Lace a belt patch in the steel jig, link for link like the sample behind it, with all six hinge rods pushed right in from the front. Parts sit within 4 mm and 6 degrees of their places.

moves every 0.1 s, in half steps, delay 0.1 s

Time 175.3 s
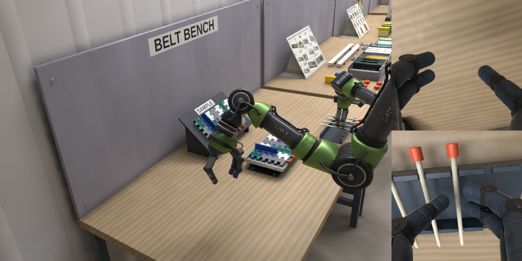C527 R654692625500600500442500419016t500483645i512516646m488516646e679638531 L508654480500600501413500451050t500534646i512467647m488467647e593634452

R501518498t500505500
R501512498t500505500i500495500m500496500
Rt500505500i500495500m500495500
Rt500505500i500495500
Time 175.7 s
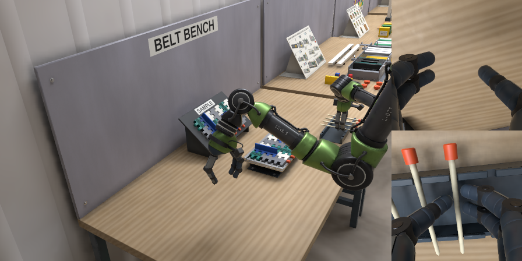C527 R654695625500600500441500419009t500486645i512513646m488513646e679638531 L508654480500600501413500451050t500534646i512467647m488467647e593634452

Rt500505500i500495500m500495500
Rt500503498i500498499m500498499
Rt500509495i500493497m500493497
Rt500514492i500489494m500489494
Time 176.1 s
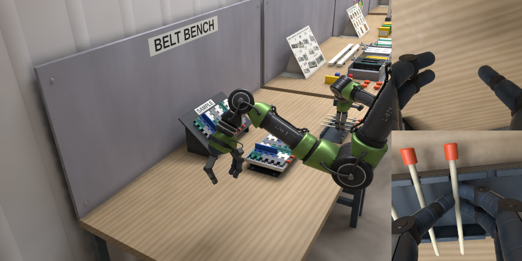C527 R654695625500600500441500419003t500490646i512510647m488510647e679638531 L508654480500600501413500451050t500534646i512467647m488467647e593634452

R502500501t500515492i500488494m500488494
R502498501
R502490499t500514494
R499480496i500488495m500488495
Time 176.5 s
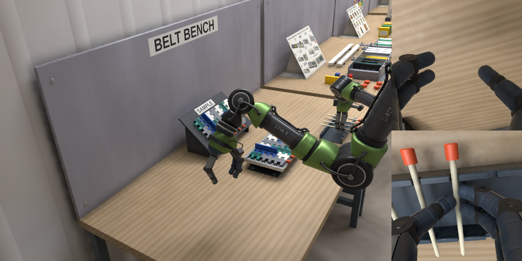C527 R654696625500600500441500419001t500491644i512509646m488509646e679638531 L508654480500600501413500451050t500534646i512467647m488467647e593634452

R494456484499500502500
R484434467498500501500
R465418435495500505500
R449418404490500506500
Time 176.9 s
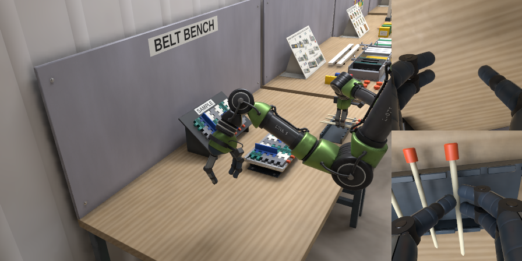C527 R654692624500600500441500419001t500491645i512509646m488509646e680638530 L508654480500600501413500451050t500534646i512467647m488467647e593634452

R434436379490500508500
R426458365487500509500
R419478359487500509500
R418492356485500509500
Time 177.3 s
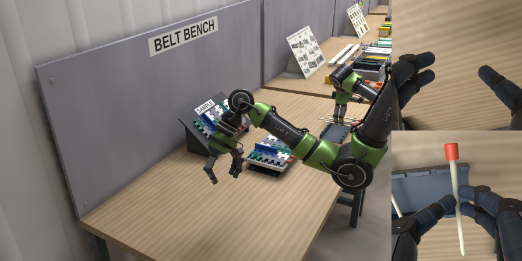C527 R644679606496600496441495419001t500491645i512509646m488509646e684638524 L508654480500600501413500451050t500534646i512467647m488467647e593634452

R415498358485500509500
R415500358485500510500
R413500359485500510500
R412502361485500510500
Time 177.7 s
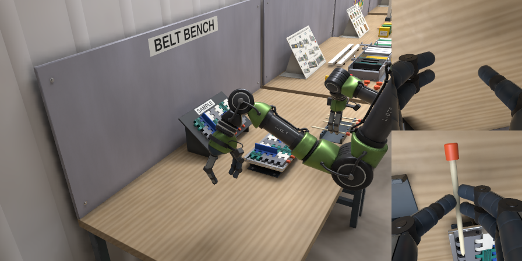C527 R630678583492599489442487420001t500491645i512509646m488509646e690637522 L508654480500600501413500451050t500534646i512467647m488467647e593634452

R415510368487500509500
R420522378487500509500
R437542403490500508500
R456558433490500506500
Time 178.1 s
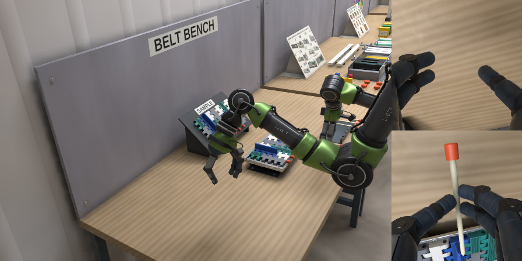C527 R617679564488598484443480421001t500491645i512509646m488509646e691638525 L508654480500600501413500451050t500534646i512467647m488467647e593634452

R475558462
R488546482
R498526493
hold
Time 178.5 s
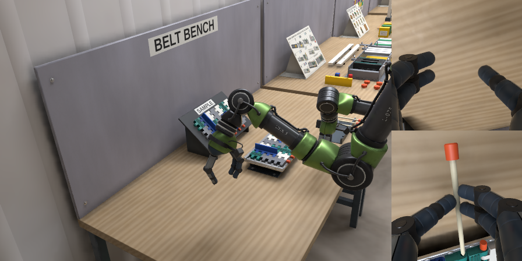C527 R610687553485597480443475422001t500491645i512509646m488509646e691638527 L508654480500600501413500451050t500534646i512467647m488467647e593634452

hold
hold
hold
R495502505
R489504510
